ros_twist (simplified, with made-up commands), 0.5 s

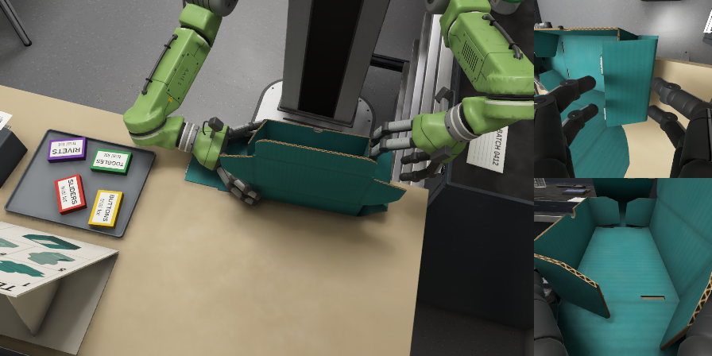R 513 -43 25, -6 96 -26, 100 8 5, 126, tips 18 -85 140, 18 88 138, -18 84 140, -18 -82 141. L 491 193 119, 3 -47 -88, -5 88 -47, 60, tips 19 38 147, 18 -38 147, -18 -38 147, -18 38 147. Base. Camera 965 71 841, -45 -11 -88, -27 96 2

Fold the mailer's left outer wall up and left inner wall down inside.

right_twist: {linear: {x: 0.000, y: 0.001, z: 0.000}, angular: {x: 0.00, y: 0.00, z: 0.00}}
right_gripper: {position: 0.126}
right_thumb: {thumb_x: 0.000, thumb_y: 0.009, thumb_z: 0.004}
right_index: {index_x: 0.000, index_y: -0.014, index_z: 0.007}
right_middle: {middle_x: 0.000, middle_y: -0.016, middle_z: 0.007}
right_ring: {ring_x: 0.000, ring_y: 0.014, ring_z: 0.006}
left_twist: {linear: {x: -0.002, y: 0.028, z: -0.085}, angular: {x: -0.70, y: -0.04, z: 0.00}}
left_gripper: {position: 0.060}
left_thumb: {thumb_x: 0.000, thumb_y: 0.000, thumb_z: 0.000}
left_index: {index_x: 0.000, index_y: 0.000, index_z: 0.000}
left_middle: {middle_x: 0.000, middle_y: 0.000, middle_z: 0.000}
left_ring: {ring_x: 0.000, ring_y: 0.000, ring_z: 0.000}
cmd_vel: {linear: {x: 0.000, y: 0.000}, angular: {z: 0.000}}
